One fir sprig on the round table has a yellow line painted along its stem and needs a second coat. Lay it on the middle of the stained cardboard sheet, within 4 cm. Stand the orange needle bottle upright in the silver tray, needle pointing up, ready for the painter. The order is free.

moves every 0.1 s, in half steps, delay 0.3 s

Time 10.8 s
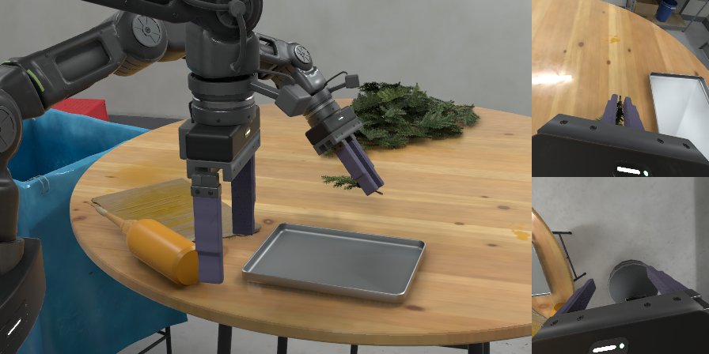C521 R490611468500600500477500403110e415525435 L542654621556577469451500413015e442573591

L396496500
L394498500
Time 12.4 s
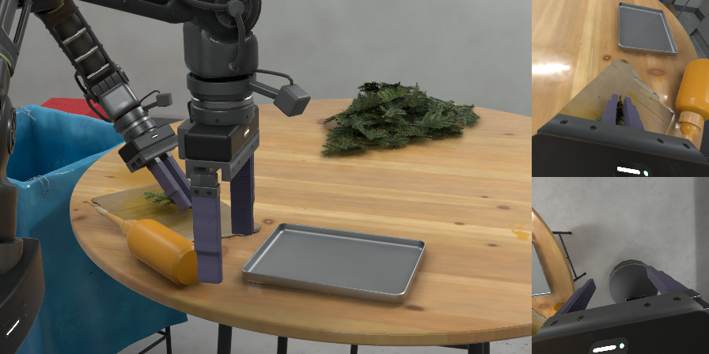C521 R490611468500600500477500403110e415525435 L463663623556577469451500413015e403548591

L498498498
hold
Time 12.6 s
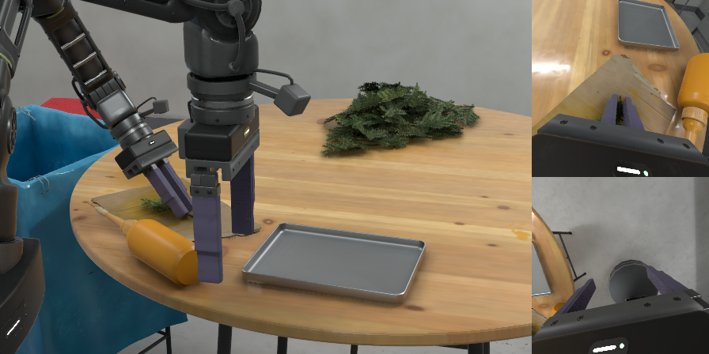C521 R490611468500600500477500403110e415525435 L462666623556577469451500413015e403550592

L500498498500500500521
hold
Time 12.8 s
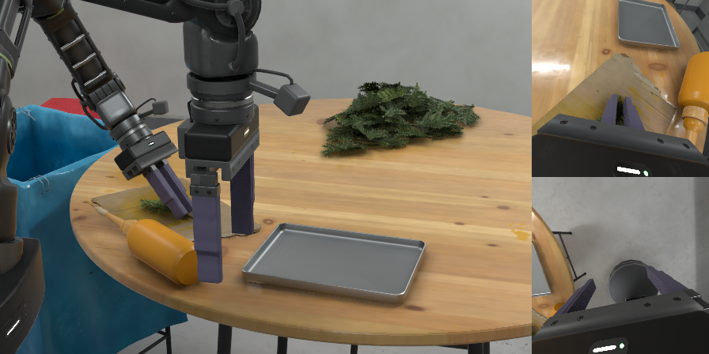C521 R490611468500600500477500403110e415525435 L461666623556577469451500413015e403550592

L498498500
hold
hold
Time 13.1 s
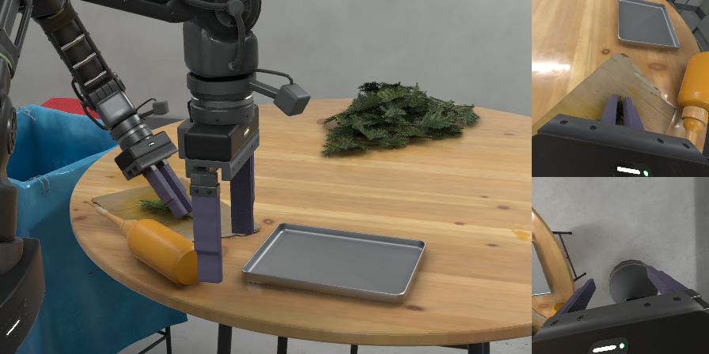C521 R490611468500600500477500403110e415525435 L462666623556577469451500413015e403550592

hold
hold
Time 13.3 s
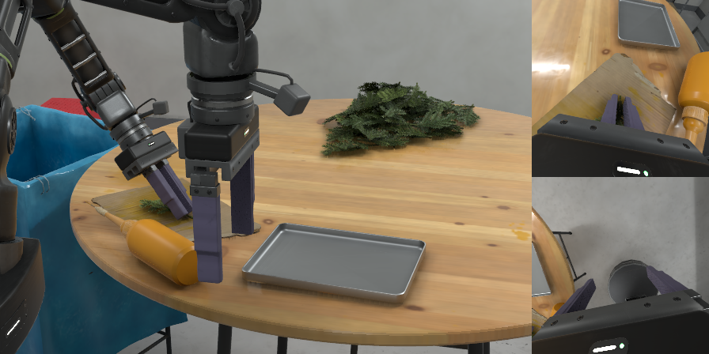C521 R490611468500600500477500403110e415525435 L461666623556577469451500413024e403550592

hold
L500494498
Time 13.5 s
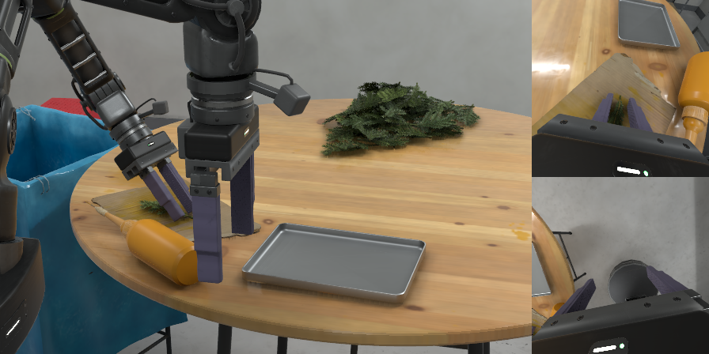C521 R490611468500600500477500403110e415525435 L461666623556577469451500413036e403550592

L500474498
L498448498
L496424498
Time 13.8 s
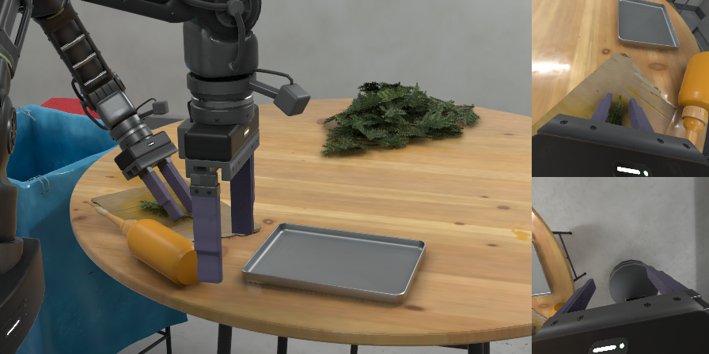C521 R490611468500600500477500403110e415525435 L461666623556577469451500413036e403550592

L498412500e518452458
L500422500
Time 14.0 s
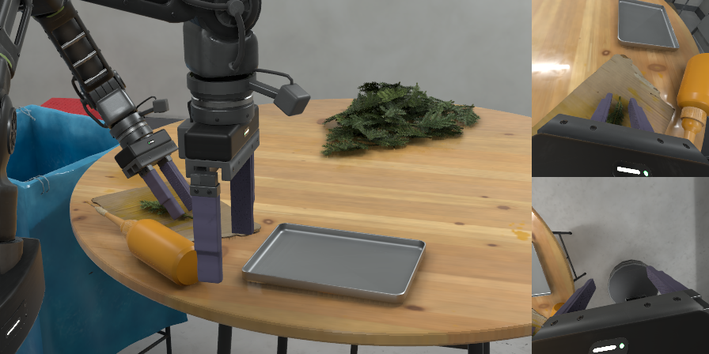C521 R490611468500600500477500403110e415525435 L462662623556577469451500413036e403546589

L500444498
L498470498
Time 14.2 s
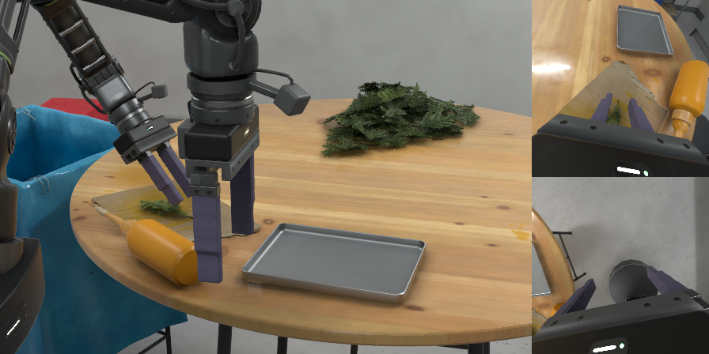C521 R490611468500600500477500403110e415525435 L461654623556577469452500413036e405541585

hold
hold
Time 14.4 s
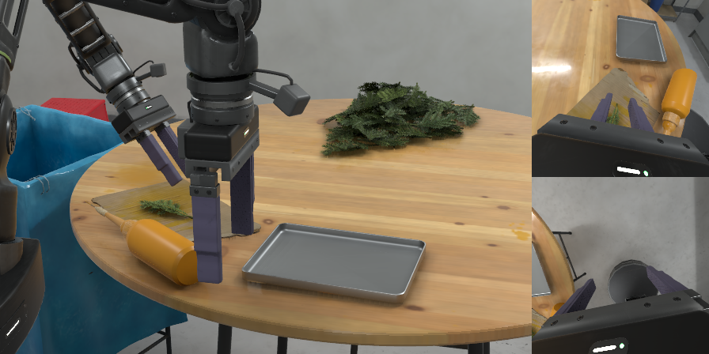C521 R490611468500600500477500403110e415525435 L462646623556577469451500413036e406538581

hold
hold
